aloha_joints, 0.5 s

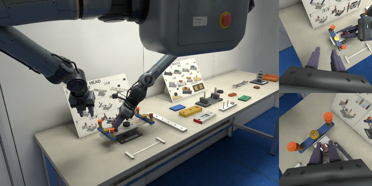R joints 63 5 -123 81 -11 -21 -98, 382 146 91, 21 56 -80, 94 -35 0, 21. L joints 83 88 -138 135 -7 -34 -105, 308 297 226, 47 -21 -86, -42 -91 0, 34. Torso joints 670. Base. Camera -585 478 618, 85 -42 -33, -45 -89 -3
[1.440, 1.528, -2.405, 2.365, -0.119, -0.598, -1.825, 0.37, 1.094, 0.080, -2.150, 1.408, -0.201, -0.371, -1.709, 0.22, 0.670, 0.000, 0.000, 0.000]

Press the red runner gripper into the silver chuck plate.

[1.440, 1.530, -2.405, 2.365, -0.120, -0.598, -1.826, 0.37, 1.075, 0.069, -2.159, 1.373, -0.187, -0.356, -1.719, 0.00, 0.670, 0.000, 0.000, 0.000]
